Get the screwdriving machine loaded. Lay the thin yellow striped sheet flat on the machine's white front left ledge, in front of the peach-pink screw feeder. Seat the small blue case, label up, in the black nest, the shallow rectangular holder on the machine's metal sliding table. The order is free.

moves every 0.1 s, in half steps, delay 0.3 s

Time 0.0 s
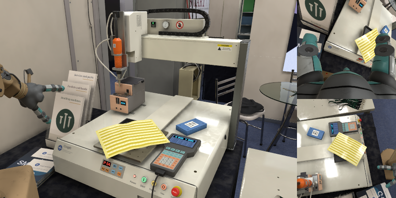C520 R397585477538562569587501450133t500420620i569540620m431540620e381485363

hold
Rt500505500i498499500m502499500
Ri484491506m516491506
Rt500506500i484491506m516491506
Rt500510500i484491505m516491505
Rt500512500i483490503m517490503
Ri483490501m517490501
Ri483490500m517490500
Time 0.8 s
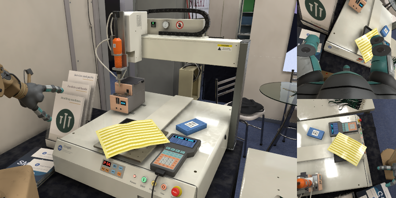C520 R397585477538562569587501450115t500427620i556533625m444533625e381485363

Ri484490499m516490499
Ri484491497m516491497
Ri488493497m512493497
Ri491495497m509495497
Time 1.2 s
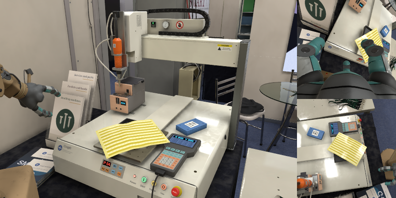C520 R397585477538562569587501450084t500436620i541523626m459523626e381485363

Ri494496497m506496497
Ri495497497m505497497
R508502501496498495500i496498497m504498497
R522508506489494488500
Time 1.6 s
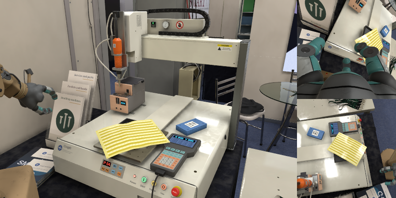C520 R397585477538562569587501450064t500437620i527516623m473516623e381485363

R541516514481488479500
R560522519474482469500
R570526522468478464500
R575528523464478462500
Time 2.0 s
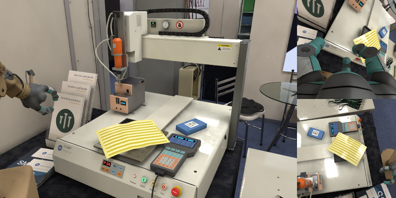C520 R402587478540564566589490455057t500437620i523513620m477513620e381485368

R561522517471482469500
R530510507485492484500
R506502501496498495500
hold
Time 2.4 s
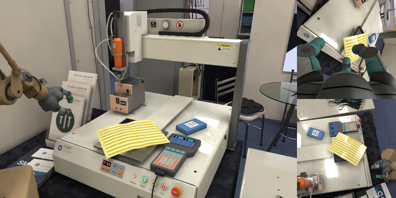C520 R415592483547567558588462473057t500437620i523513620m477513620e381485379

hold
hold
hold
R500504500e499506498
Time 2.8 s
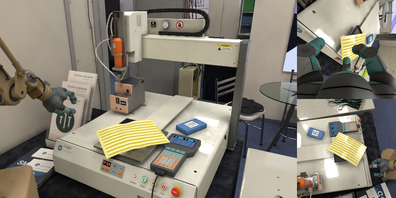C520 R417593483548567557587457477057t500437620i523513620m477513620e382486383

R500518500e499520498
R500534500e500536500
R500546500e501544504
R500500500e498506491
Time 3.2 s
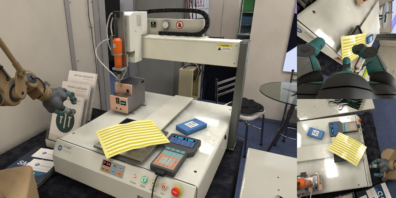C520 R417594483548567557587457477057t500437620i523513620m477513620e382486383

Re499480496
hold
hold
hold
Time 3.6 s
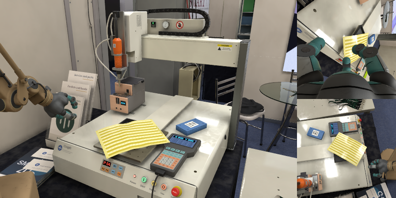C520 R417597483548567557587457477057t500437620i523513620m477513620e382490382

hold
hold
hold
hold
